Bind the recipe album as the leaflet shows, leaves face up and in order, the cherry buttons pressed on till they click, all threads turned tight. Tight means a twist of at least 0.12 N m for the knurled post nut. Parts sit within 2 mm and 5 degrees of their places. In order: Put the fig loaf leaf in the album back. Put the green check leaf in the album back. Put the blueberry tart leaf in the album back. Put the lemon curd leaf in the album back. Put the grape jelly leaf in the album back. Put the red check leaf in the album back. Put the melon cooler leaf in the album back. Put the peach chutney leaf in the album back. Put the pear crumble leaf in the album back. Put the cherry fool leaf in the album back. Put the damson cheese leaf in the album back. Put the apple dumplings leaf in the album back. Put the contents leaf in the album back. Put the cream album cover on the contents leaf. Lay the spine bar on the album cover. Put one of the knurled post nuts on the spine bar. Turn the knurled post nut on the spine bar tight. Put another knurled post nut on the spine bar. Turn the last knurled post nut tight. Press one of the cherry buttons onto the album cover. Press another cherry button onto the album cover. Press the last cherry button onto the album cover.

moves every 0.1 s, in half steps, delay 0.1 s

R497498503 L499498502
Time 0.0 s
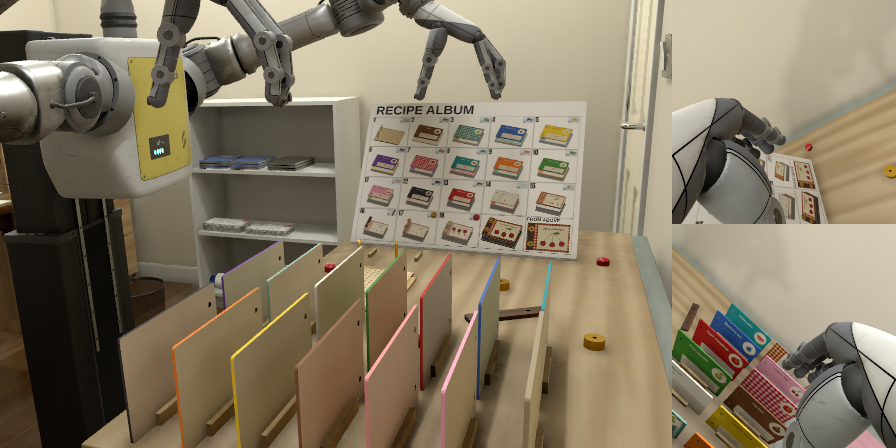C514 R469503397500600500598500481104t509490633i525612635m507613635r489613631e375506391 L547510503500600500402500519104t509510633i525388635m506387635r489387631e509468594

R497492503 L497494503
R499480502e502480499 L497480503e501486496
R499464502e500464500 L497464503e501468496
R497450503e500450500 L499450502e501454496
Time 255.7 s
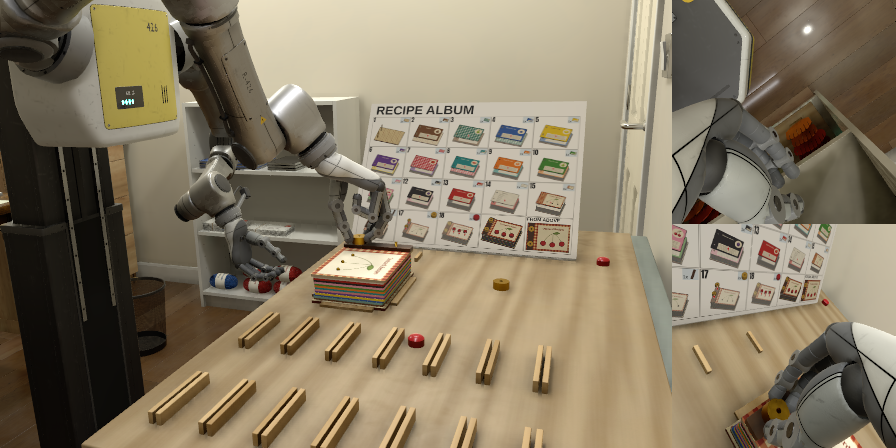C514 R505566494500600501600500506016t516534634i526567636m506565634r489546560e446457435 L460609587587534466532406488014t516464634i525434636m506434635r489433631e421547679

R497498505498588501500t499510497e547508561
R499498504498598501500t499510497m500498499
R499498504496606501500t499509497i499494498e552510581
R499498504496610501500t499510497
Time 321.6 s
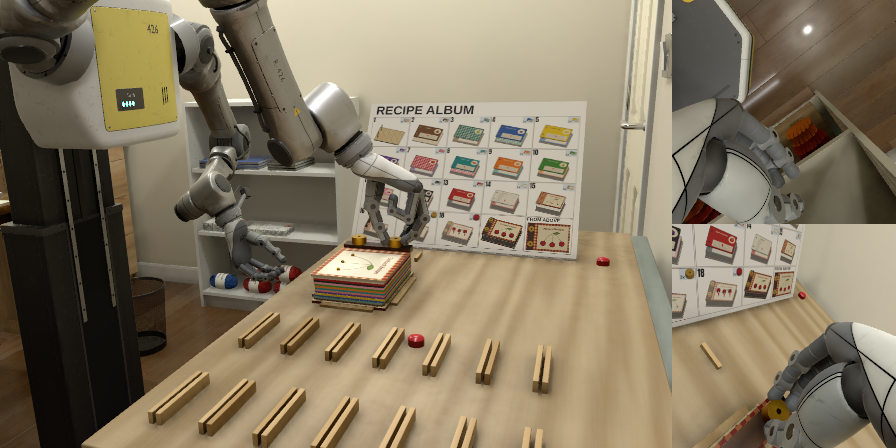C514 R519566489500600500600500501015t516534634i526566636m507566634r489546560e451452444 L460609587587534466532406488014t516464634i525434636m506434635r489433631e421547679

R495498504500514500500t499515495e501510496
R495496504500528500500t499516495e504516499
R495496504500534500500t499517495i497489497m500492497e507520502
R495498506500534500500t499517494i497489496e506520500
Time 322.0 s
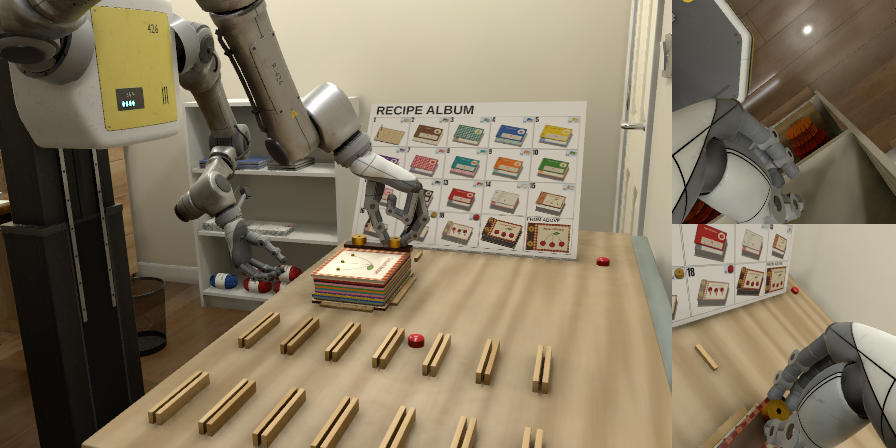C514 R519566489500600500600500495015t516534634i526566635m507566634r489546560e451454443 L460609587587534466532406488014t516464634i525434636m506434635r489433631e420547679

R497498503500522500500t499517495i497488496
R497498503t499516495
Rt499515495i498488496
Rt498515495i498489496
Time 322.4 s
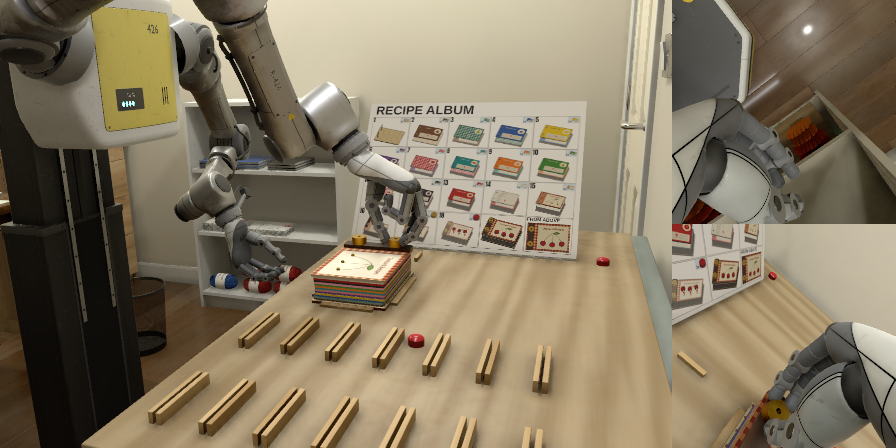C514 R519566489500600500597500476015t516534634i526566635m507566634r489546560e452457443 L460609587587534466532406488014t516464634i525434636m506434635r489433631e421547679

Rt498514496m500493497
Rt498513496e498508494
R497498503500506500500t498513496e500518494
R497498503500530500500t498513496i498490497e510524505
R497496503500556500500t498513496
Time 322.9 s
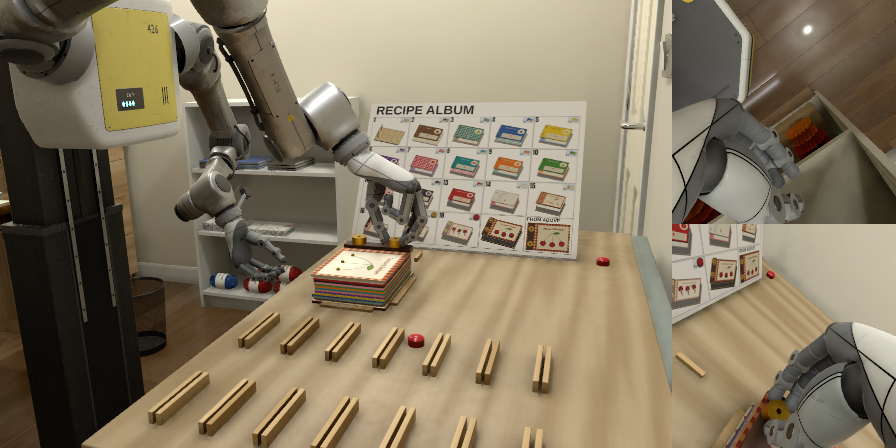C514 R519566489500600499596500472015t516534634i526566635m507566634r489546560e452458442 L460609587587534466532406488014t516464634i525434636m506434635r489433631e421547679

R497496505500570500500t498514496
R497498505500574500500t498513496e535510555
R497498505500570500500t498513496
R497498505500564500500t498513496
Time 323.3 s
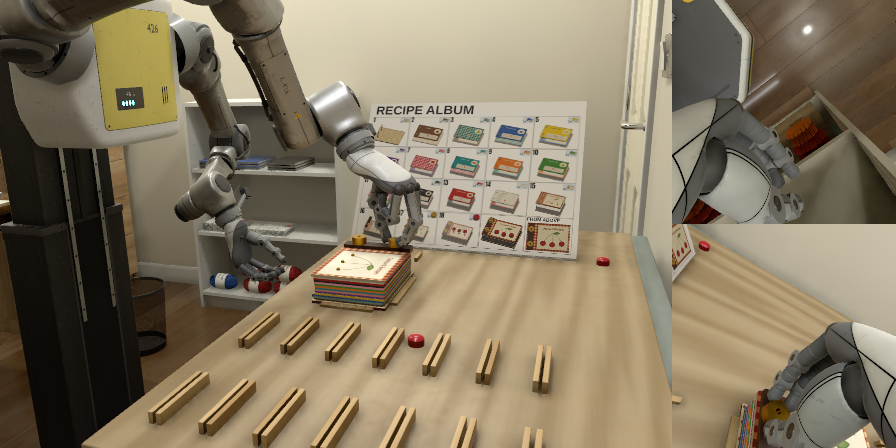C514 R519566489500600500576500435015t516534634i526566635m507566634r489546560e457461449 L460609587587534466532406488014t516464634i525434636m506434635r489433631e420547679

R497498503500552500500t498512496m500494497
R497498503498540501500t498512496e519510536
R497498503498524501500t498512496
Rt498513496m500493497
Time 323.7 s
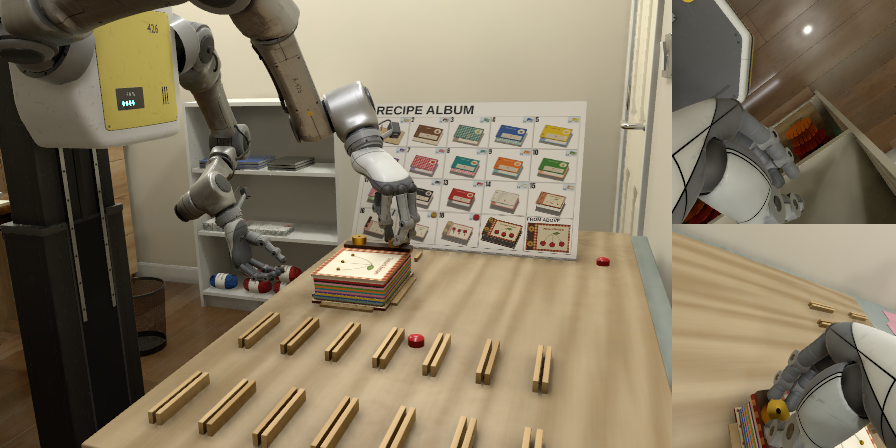C514 R519566489500600500547500412016t516534634i526566635m507566634r489546560e461463456 L460609587587534466532406488014t516464634i525434636m506434635r489433631e421547679

Rt498514496i497489496
Rt498515496m500492497
Rt498514496
Rt498514496
R497496503502504499500t498514495
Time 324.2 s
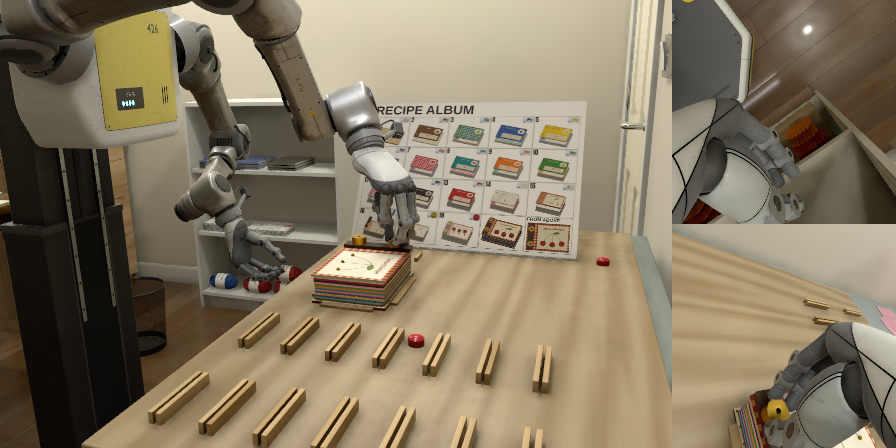C514 R519566489500600499543499410015t516534634i526566635m507566634r489546560e462464457 L460609587587534466532406488014t516464634i525434636m506434635r489433631e420547679

R497498503502516499500t498513496
R497498503500528500500t497512496i498490497m500493497
R497498503500534500500t497512496i498489496
R497498503500532500500t497512496
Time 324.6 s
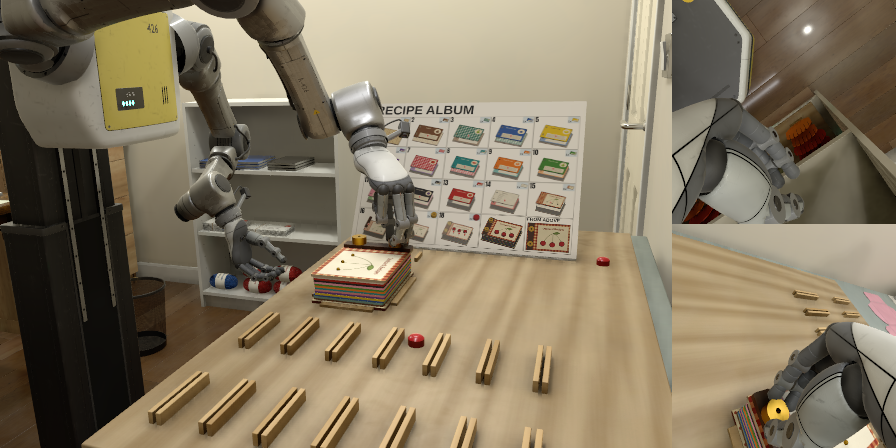C514 R519566489500600499531499405016t516535634i526566636m507566634r489546560e462465459 L460609587587534466532406488014t516464634i525434636m506434635r489433631e421547679

R497498503500522500500t497512496
Rt497512496
Rt497514496i497489496m499492497
Rt498514495i497488496m499492496
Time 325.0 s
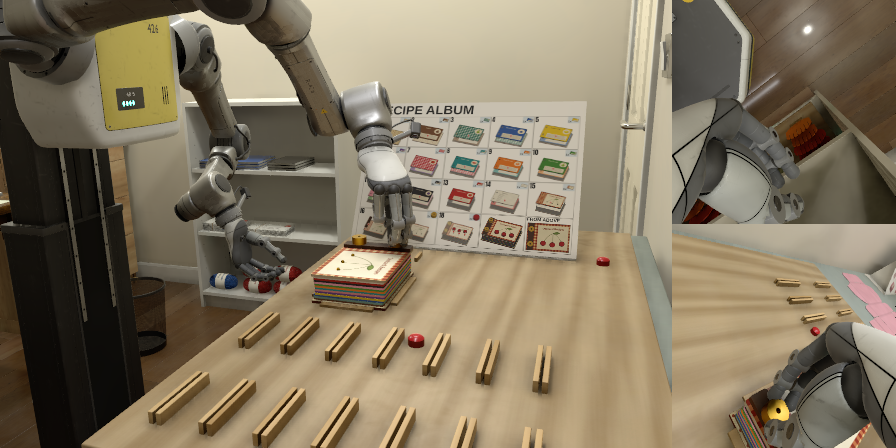C514 R519566489500600499518499402015t516534634i527566635m507566634r489546560e464466461 L460609587587534466532406488014t516464634i525434636m506434635r489433631e421547679

R498498499t498514495
Rt498514496
Rt498515496
Rt498515495m500493497
R498498499t497515495
Rt497515495
Rt497515495
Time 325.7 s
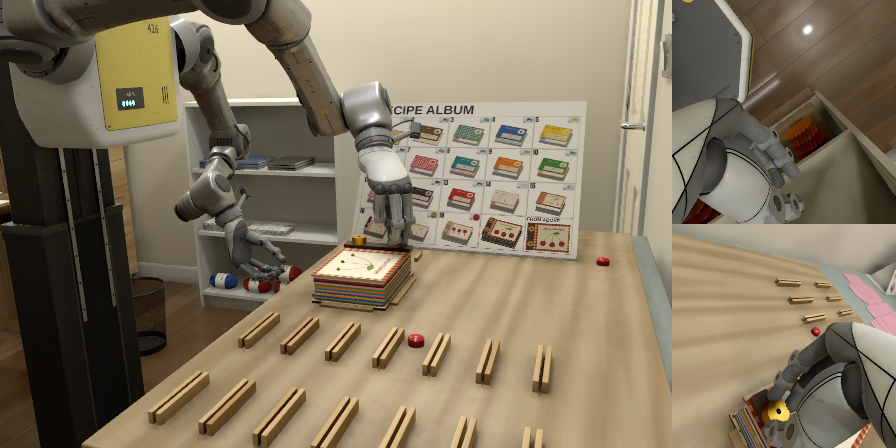C514 R519566489500600499518499402015t516534634i526565635m506565634r489546560e464467461 L460609587587534466532406488014t516464634i525434636m506434635r489433631e420547679

Rt497515495
Rt497515495i498489496
R496498501t499507498i499495498m500497499
R497496503500498500500t500500501i500501500m500501500
R497496503500472500500t500499500
R498496501502430499500
R498496499502400499500t500499500i499500500m500500499e467474437
R496498499502390499500t500498500i500501500m500501500
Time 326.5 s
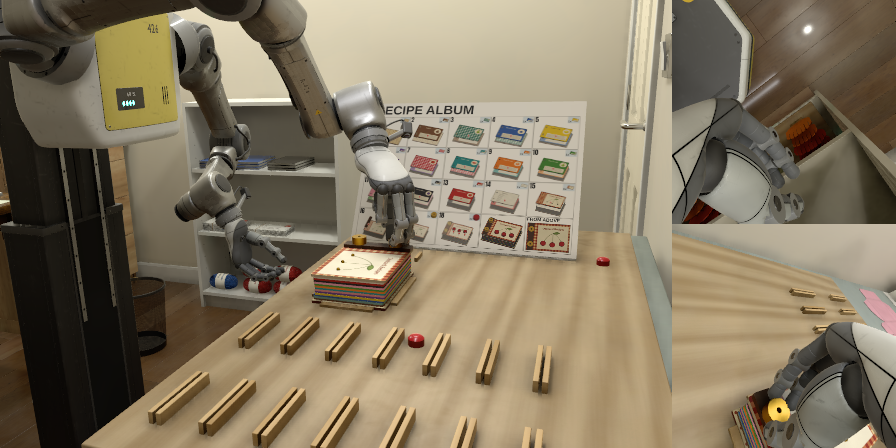C514 R520566489500600499539499408019t516533634i527568636m506568634r489546560e462465457 L460609587587534465532406488014t516464634i525434636m506434635r489433631e421547679

R496498501502388499500t499496500i500503500m500503500e453480422
R496500499502388499500t500497500
R498498499502388499500t500499500e447494426
R494498495502388499500
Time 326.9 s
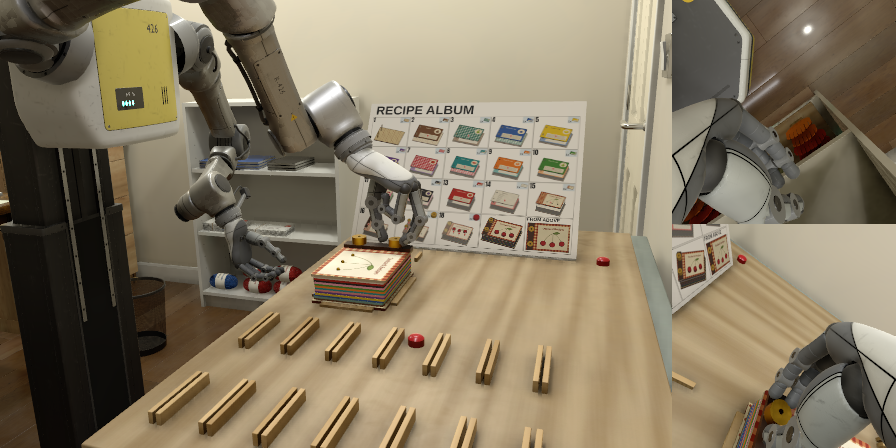C514 R519566490499600499589500454024t515530634i526570636m506570634r489546560e453461443 L460609587587534466532406488014t516464634i525434636m506434635r489433631e421547679

R497498497502388499500m500500499
R496498495504388501500i500501500m501500500r500499502
R499498496504388501500t500499500i500502500m500501501r500498505
R501496496504388501500m500501501r500499506
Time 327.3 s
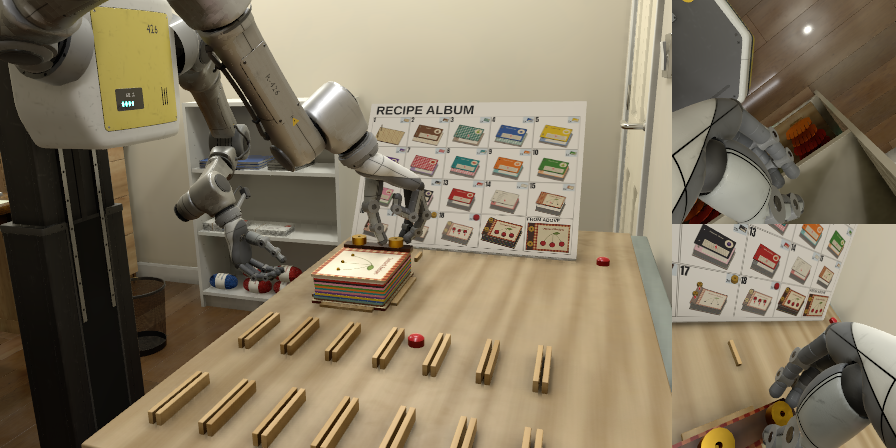C514 R519566490500600498592501540025t515530634i526571636m506571634r489546561e446460434 L460609587587534466532406488014t516464634i525434636m506434635r489433631e421547679

R499498498502390499500r500499505e530514531
R499496498502390499500i499500500m500501500r500499505e538536537
R499498498501388502500r500499504e540566538
R501498498501388502500e545586547
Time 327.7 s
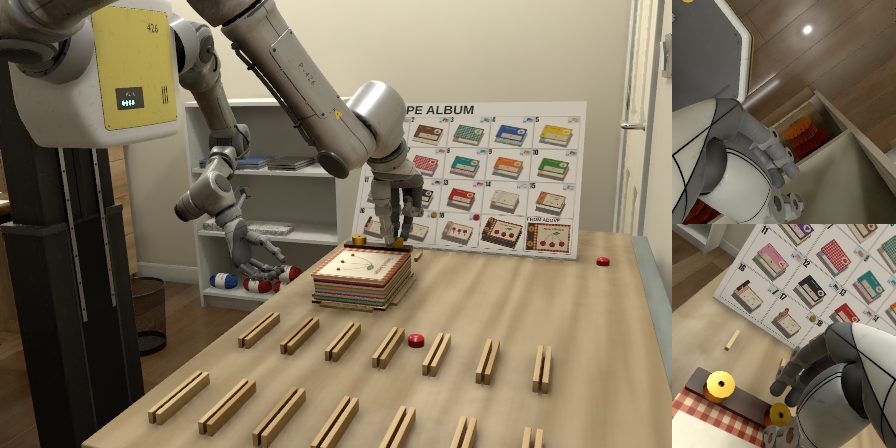C514 R519566490501600499537500593027t515529634i526573636m506572635r489544568e450462438 L460609587587534466532406488014t516465634i525434636m506434635r489433631e421547679

R500500494499390502500
R499500496499390502500r500500501e554584584 Le501500498
R499498502499390502500
R499500502497390503500e547578611
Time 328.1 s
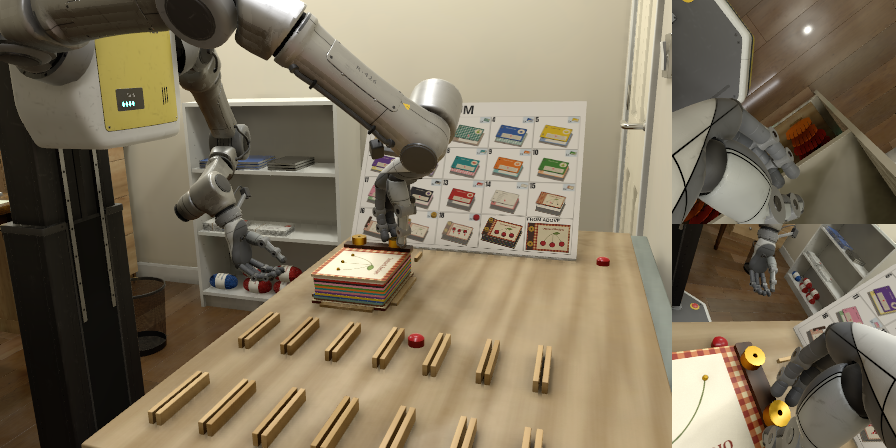C514 R519566489501600500469500595028t515529634i525573636m506573635r489544570e459476450 L460609587587534466532406488014t516464634i525434636m506434635r489433631e420547679

R499496502497416503500
R497498503499458502500
hold
R497498497498500501500
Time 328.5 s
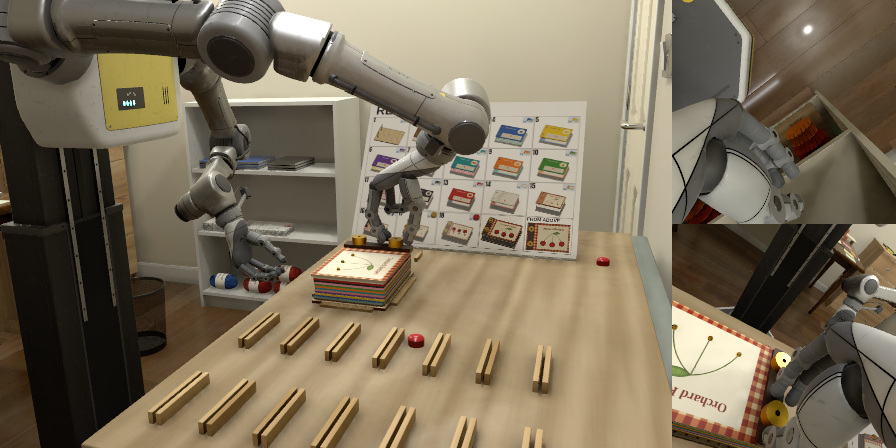C514 R520566489500600501416500555028t515529634i525572636m506573635r489544571e465486465 L460609587587534466532406488014t516464634i525434636m506434635r489433631e420547679

hold
Ri500499500m500501501
Rt500503501i500496500m500497501
Rt501504500i500495500m500496500
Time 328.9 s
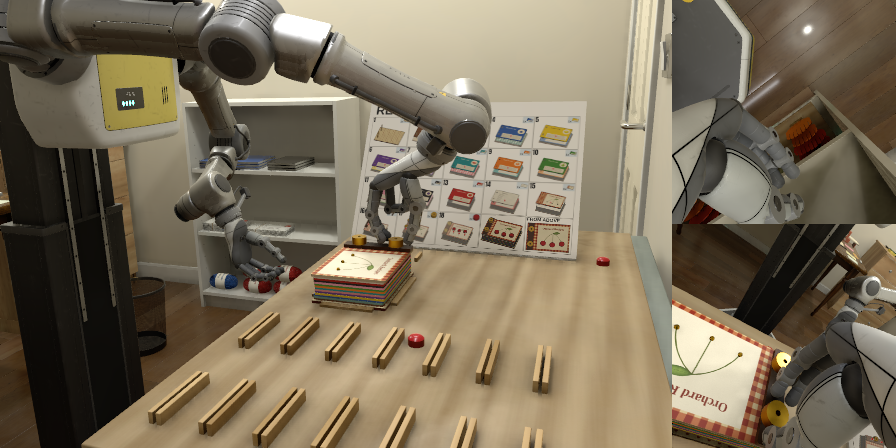C514 R520566489500600500416500555028t515529634i525572636m506573635r489544571e466486466 L460609587587534466532406488014t516464634i525434636m506434635r489433631e420547679

R496500499500502500500t501505500i500494500m500494500
Rt500501500m500494500
R496498499500522500500t500506499i500498499m500498499
R496498499500552500500t501516495i499494497m500496497r500500498
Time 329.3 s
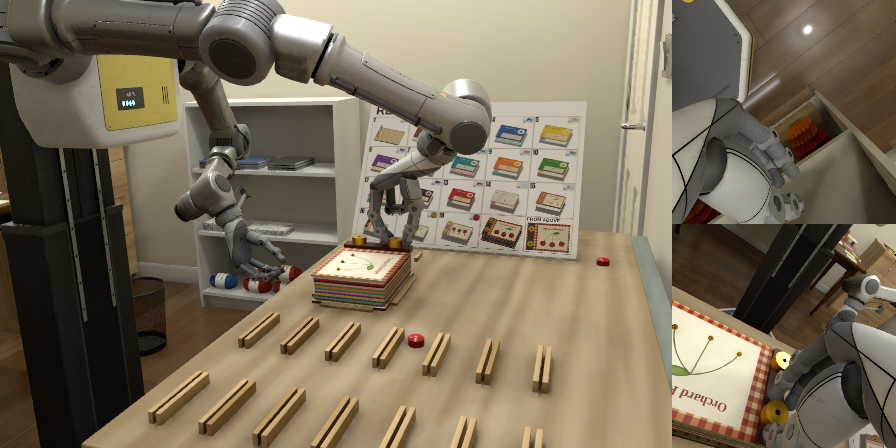C514 R520566489500600500417500555020t515531634i525567636m506568636r489544571e466487466 L460609587587534466532406488014t516464634i525434636m506434635r489433631e420547679

R495498497502576499500t503525491i498490496m500492495r500500497
R495498497501582498500t503527490i498489496m500491496r500500497
R493496498502576499500t503528490i498488496m500491496r500500497
R492496500502566499500t503528489i498487495m499490496r500500497
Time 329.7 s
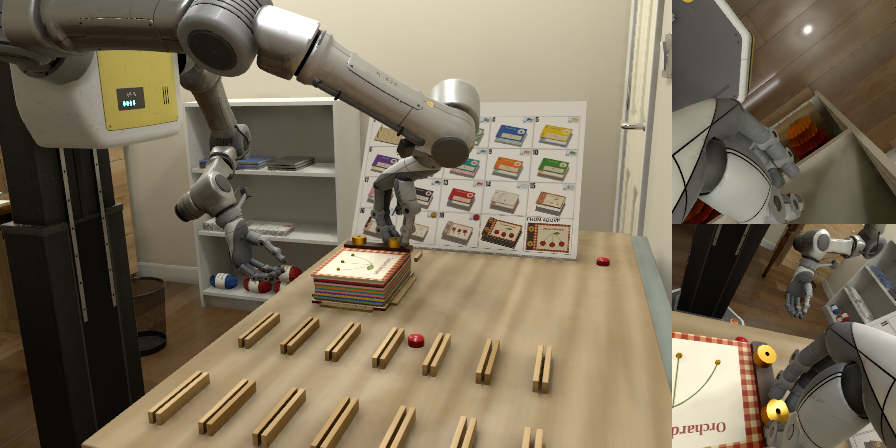C514 R520567489500600499449501586016t516534634i525566635m507565634r489544568e460482453 L460609587587534466532406488014t516464634i525434636m506434635r489433631e420547679

R492496500502554499500t503528489r500500497
R494496500502546499500t503527489i498488496m499491496r500501497e476478461
R494496500502542499500t502526490i498489496m500491496r500501497
R494496502502540499500t502524491i498490497r500501497
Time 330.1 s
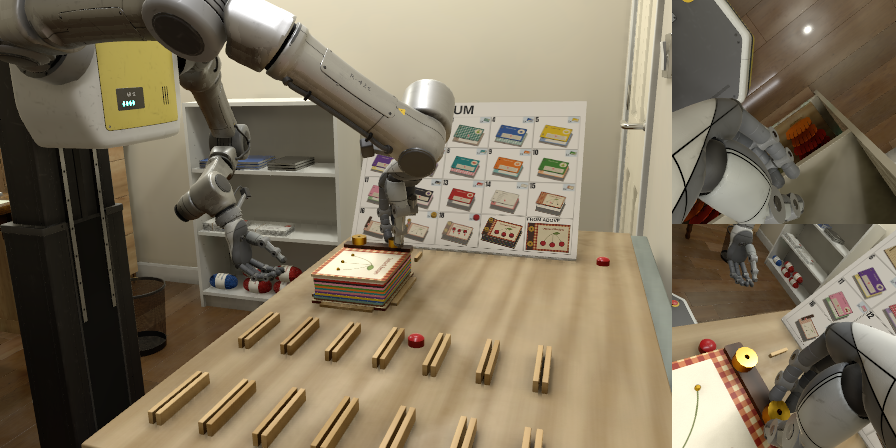C514 R520566489499600499487501599015t516534634i525565634m506566634r489544564e454478442 L460609587587534466532406488014t516464634i525434636m506434635r489433631e420547679

R496496501501540498500t502523492
R496496501501540498500t501523492r500501498
R496496501502530499500t501522492i499491497m500491496
Rt501521492r500502499
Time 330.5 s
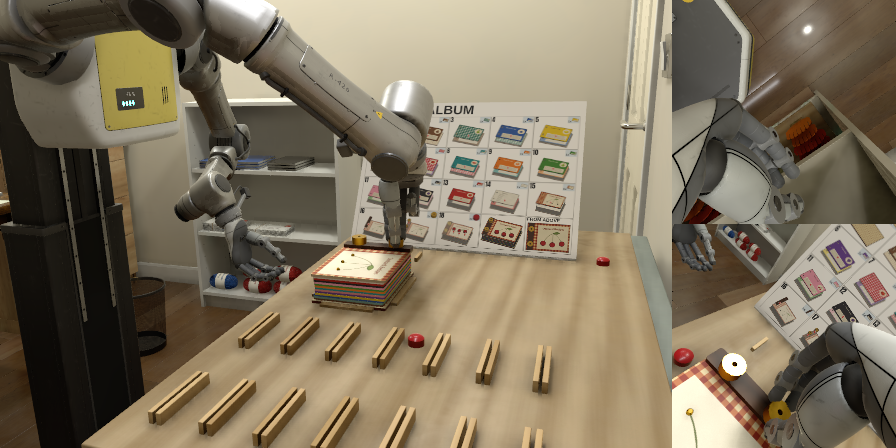C514 R519566489500600500515500599015t516534634i525565635m506566634r489545561e450474436 L460609587587534466532406488014t516464634i525434636m506434635r489433631e420547679

R498496501500504500500t501521492i498492497
Rt501520493i498493497m500491496
Rt501520493
Rt501521493i498492497
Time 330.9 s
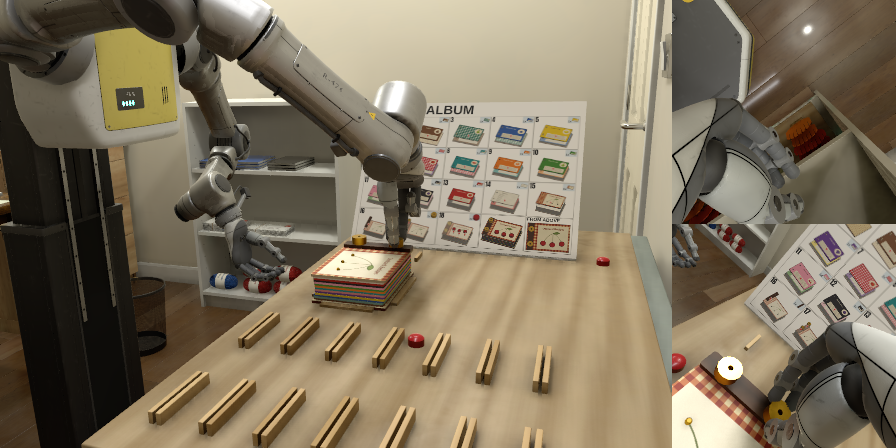C514 R519566489500600500520500598015t516534634i526565634m506567634r489547560e449473435 L460609587587534466532406488014t516464634i525434636m506434635r489433631e420547679

R496496501500502500500t501522492
R496496501500512500500t501522492i498491497m500490496
R496496501500526500500t501522492
R496496501500534500500t501522492
R496496501499536498500t501522492
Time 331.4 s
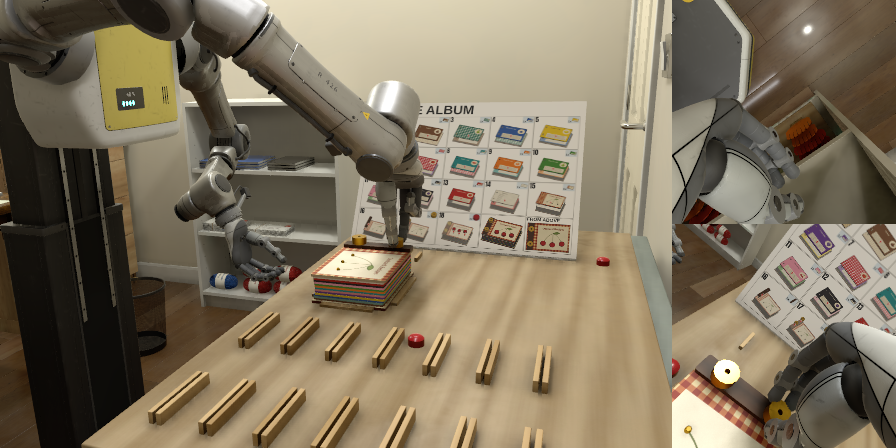C514 R519566489500600500531501595015t516534634i526564634m507567635r489547560e448472434 L460609587587534466532406488014t516464634i525434636m506434635r489433631e420547679

R498496501499528498500t501522492i498492497
R498498501502516499500t501522492
Rt500521492
R498496501500502500500t500521492
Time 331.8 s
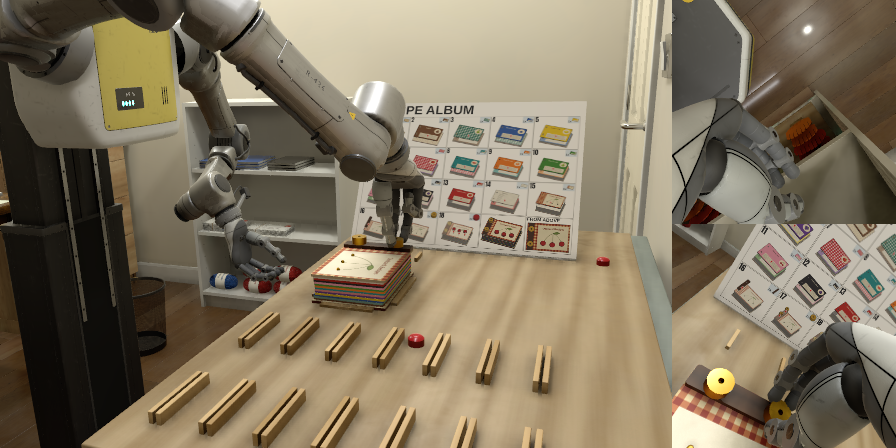C514 R519566489500600500546500589015t516534634i526564634m507567635r489547560e446470432 L460609587587534466532406488014t516464634i525434636m506434635r489433631e420547679

Rt500521492
Rt500521492
Rt501523492i498491497
R498498501t501524491m499489495
R499498502500524500500t501524491
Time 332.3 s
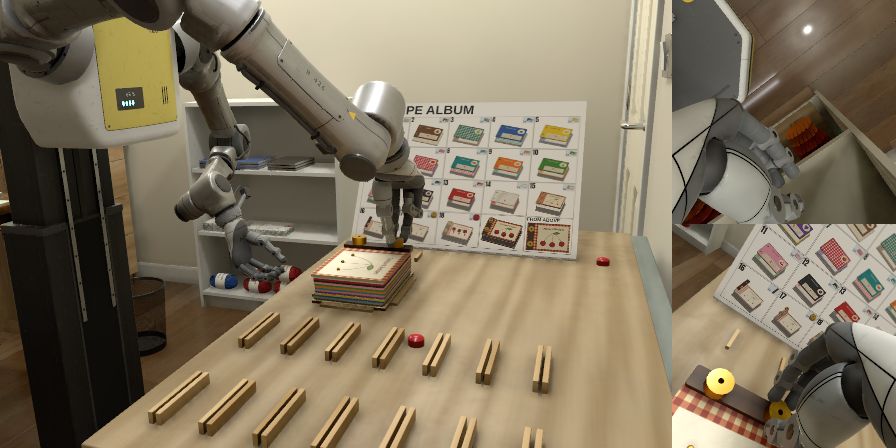C514 R519566489500600500545500589015t516535633i526564634m507567635r489547560e446469432 L460609587587534466532406488014t516464634i525434636m506434635r489433631e420547679

R499498502500558500500t501523492
R499496502500580500500t501524492
R499496502499588498500t501524491
R500498500499580498500t500523491i498492497m500485494
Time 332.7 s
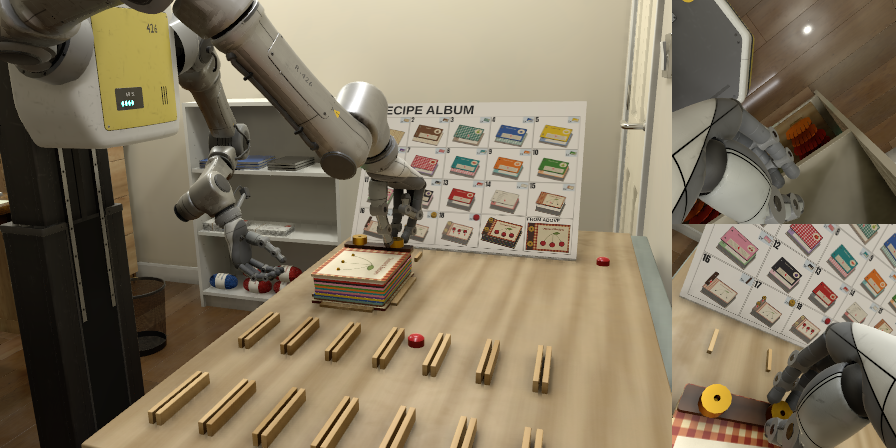C514 R519566489499600500571501570013t516536633i526562634m506568635r489547560e446463433 L460609587587534466532406488014t516464634i525434636m506434635r489433631e420547679

R501498498499566498500t500522492i498494498
R501498496498554499500t500522492i499496499
R502500491498548499500t499520493i499498500m500483493e520472540
R501502489498544499500t499516494i499500500m500484493e514488525
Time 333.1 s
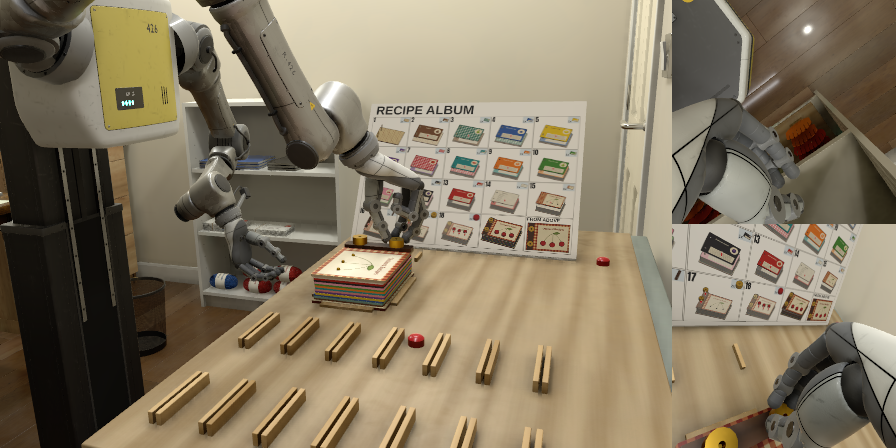C514 R519566491500600501596500529008t517540632i525558633m506569636r489547560e450452442 L460609587587534466532406488014t516464634i525434636m506434635r489433631e420547679

R499504490498542499500t501515495i499498499m499487495e510504514
R497504490498534499500t501513496e506508505
Rt501512496i500499500m498488495
Rt500509497i500499500m499489496
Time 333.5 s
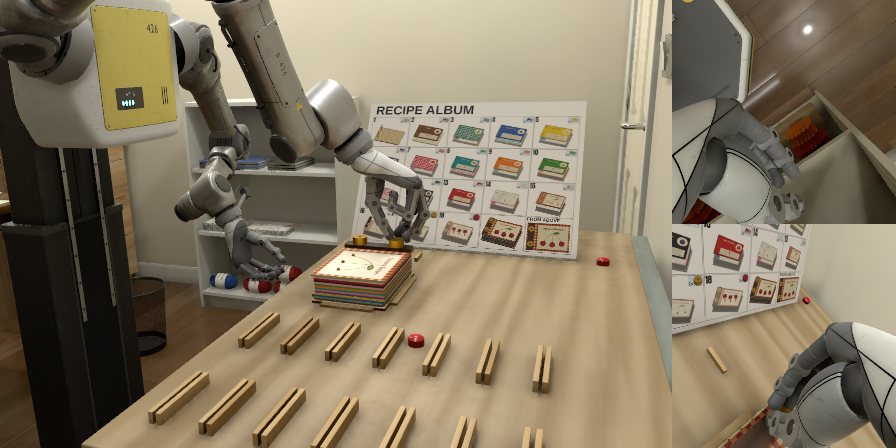C514 R519565490500600500600500504005t517542632i524557633m508570636r489547560e452451445 L460609587587534466532406488014t516464634i525434636m506434635r489433631e421547679

Rt500505499i500502501m499491497
Rt499499500i501505501m499494498r500499501
Rr500499502
Rt499500500i500502501r500499503e501510496
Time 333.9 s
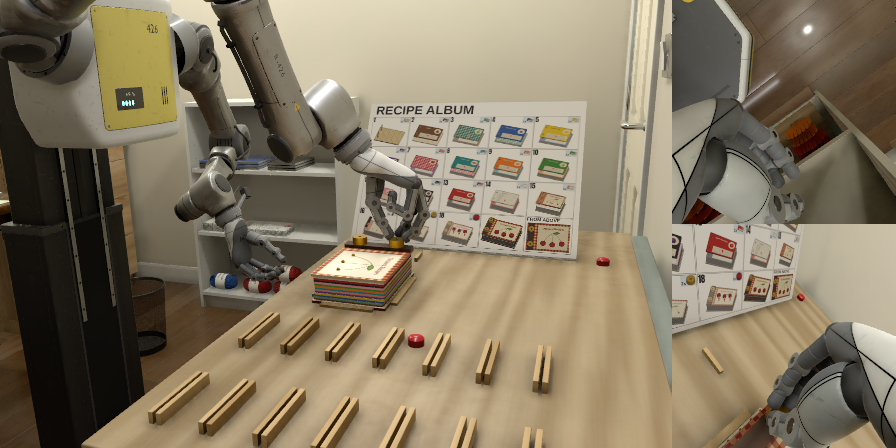C514 R519565490501600500600499500006t517542632i525559633m507569636r489547560e452451445 L460609587587534466532406488014t516464634i525434636m506434635r489433631e421547679

R498506492501510502500m500496499r500499503e500514494
R496508493500524500500i500499500e503518495
R496508495498534501500r500499502e506522498
R496508495498536501500t499501500i500501500m500495499e508528500
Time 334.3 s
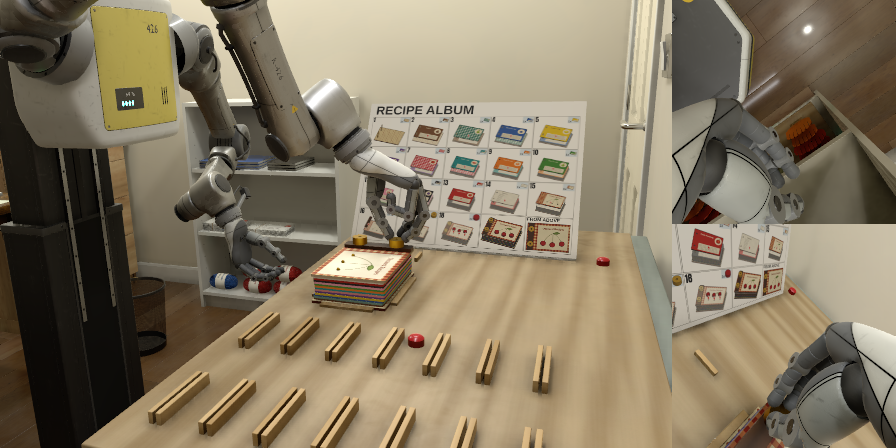C514 R520565490501600500599499489007t517541633i525560634m507568635r489545564e452452444 L460609587587534466532406488014t516464634i525434636m506434635r489433631e421547679

R494508495499528502500t499501500e506522498
Re504514499
R493510498500504500500
hold
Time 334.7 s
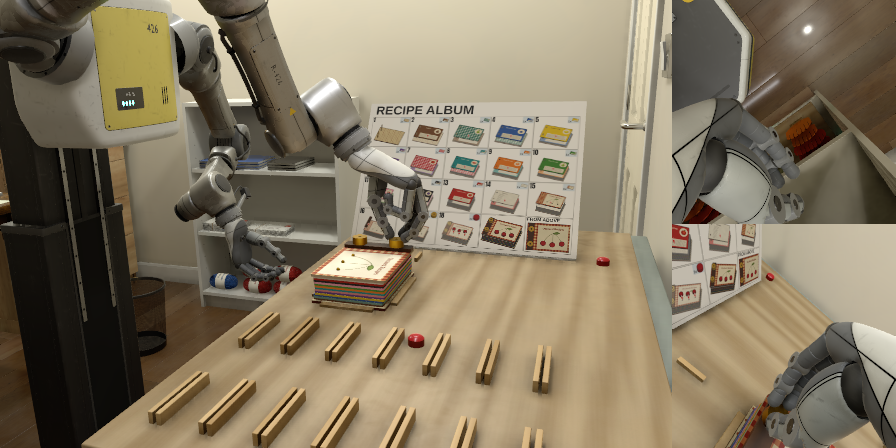C514 R520565490500600500597500474007t517540633i525560634m507568636r489545565e453455444 L460609587587534466532406488014t516464634i525434636m506434635r489433631e421547679

hold
R495508497
R495496497501492502500t499500500i500502501m499496499e492502488
R495484497501480502500t499494500i501507501m499501499r500499503e482502472
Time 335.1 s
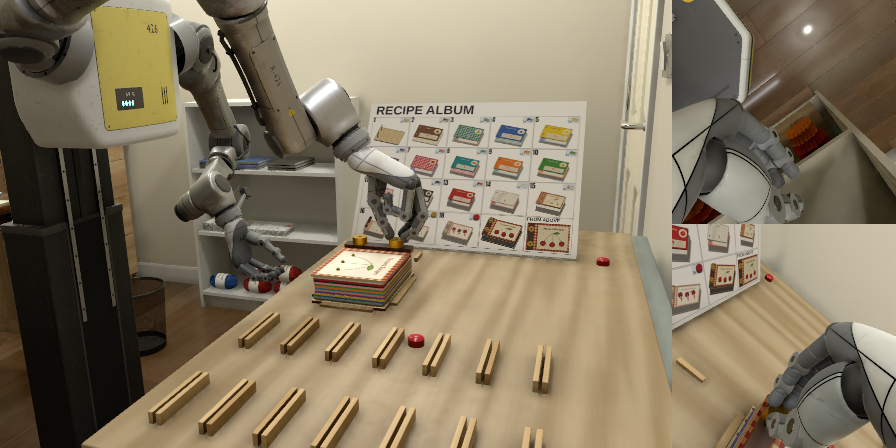C514 R520565490501600500597499474007t517540633i525561634m507568636r489545565e453456444 L460609587587534466532406488014t516464634i525434636m506434635r489433631e421547679

R494484495501450502500t498488501i501512501m500506499r500499505
R495490497500422500500t498487501i500512501m500508500r500499506
R496498495500406500500
R497502497502402501500i500503500
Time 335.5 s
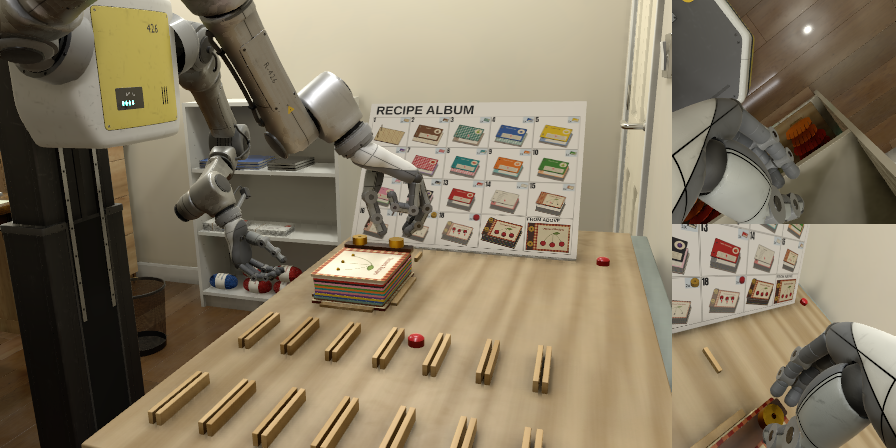C514 R519563489500600499599500513028t515529634i525574635m507573635r489543571e447456437 L460609587587534466532406488014t516464634i525434636m506434635r489433631e421547679

R499500496502400501500
R498500499502400501500
R498498499502402501500e520520517
R498498499502402501500
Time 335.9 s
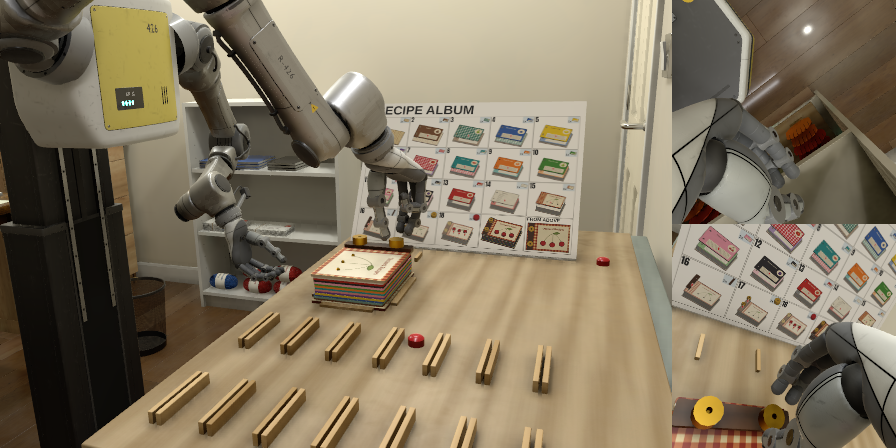C514 R519563489500600499567501574032t515527634i526575635m507574635r489543572e446456436 L460609587587534466532406488014t516464634i525434636m506434635r489433631e420547679

R497500497502402501500
R498498499502402501500e536570529
R498500499501402502500
R496502495499402502500e549576561
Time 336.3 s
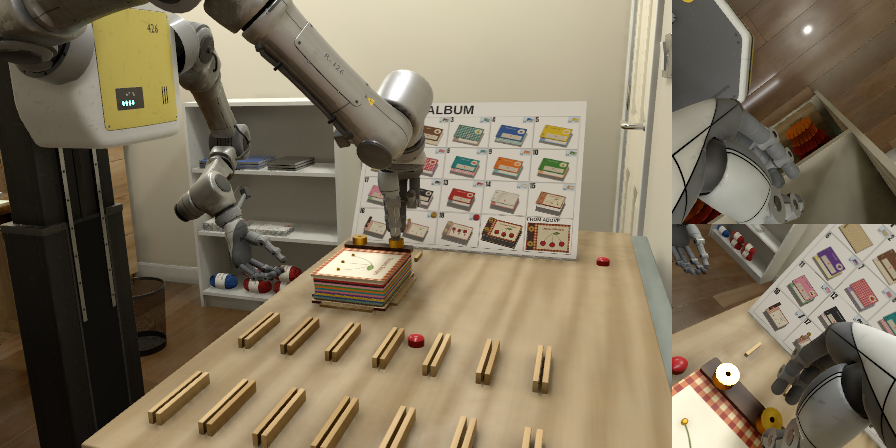C514 R519563489501600500513500599032t515527634i526575635m507574635r489543572e452464440 L460609587587534466532406488014t516464634i525434636m506434635r489433631e420547679

R498498501501402502500
R498500501501402502500
R498498501499402502500e544570595
R496500501499408502500
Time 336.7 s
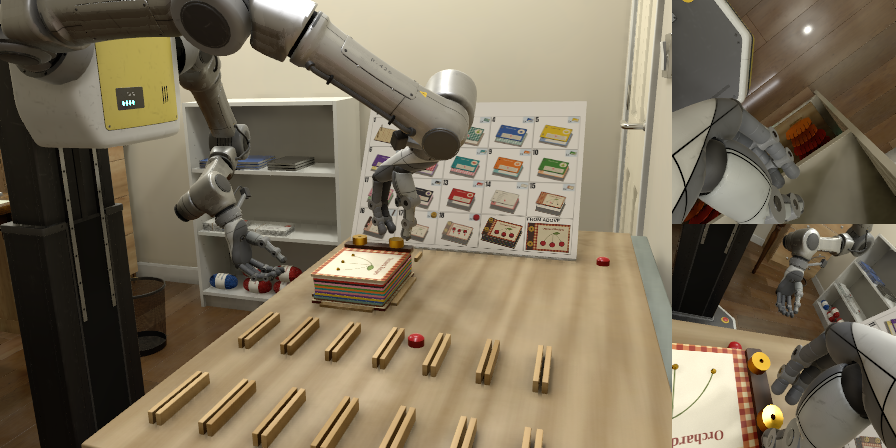C514 R520563488501600501448500585032t515527634i526575635m507574635r489543572e461477453 L460609587587534466532406488014t516464634i525434636m506434635r489433631e420547679

R496498501499442502500
R496498501497476503500
hold
hold
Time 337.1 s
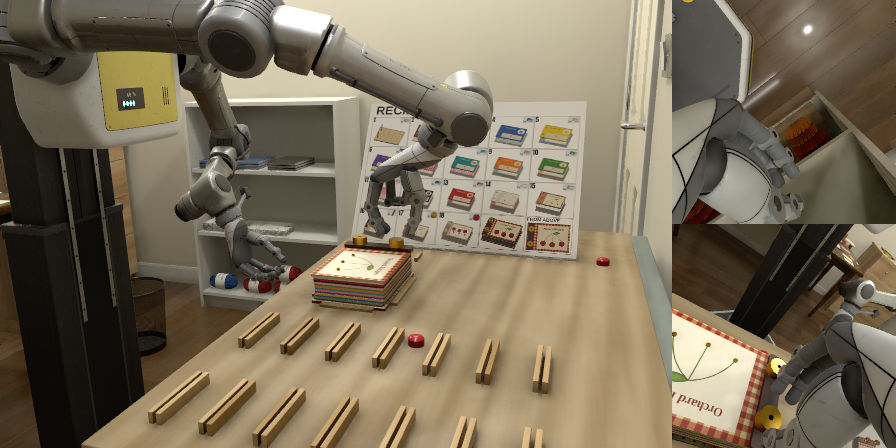C514 R520563489499600500417499555032t515527634i526575635m507574635r489543572e465484465 L460609587587534466532406488014t516464634i525434636m506434635r489433631e420547679

R495498497500500500500
R496498499
R496504499t500501500
R496516501499500498500t500505500i500498500m500498500r500500499
R498520501t500501500i500499500m500499500
